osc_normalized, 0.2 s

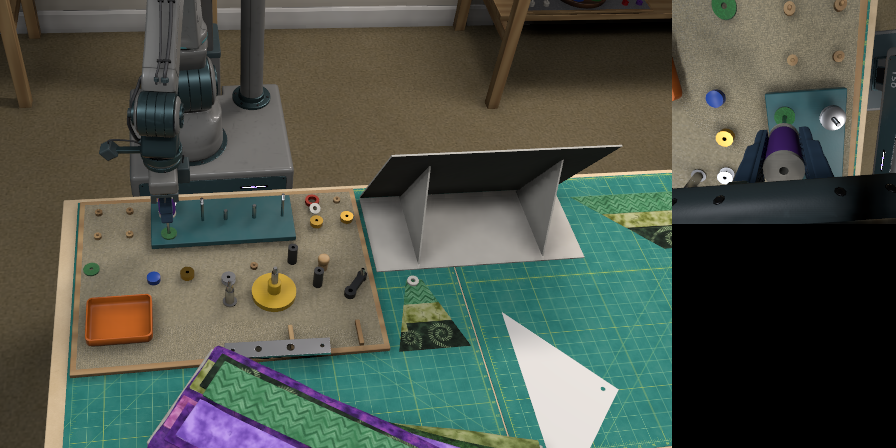R 401 -52 100, 0 0 -100, -100 0 0, 30. Base. Camera 1443 -17 1223, -65 18 -74, 16 98 9

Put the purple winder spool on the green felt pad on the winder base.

[0.003, 0.000, -0.113, 0.000, 0.000, 0.000, 0.60, 0.000, 0.000, 0.000]
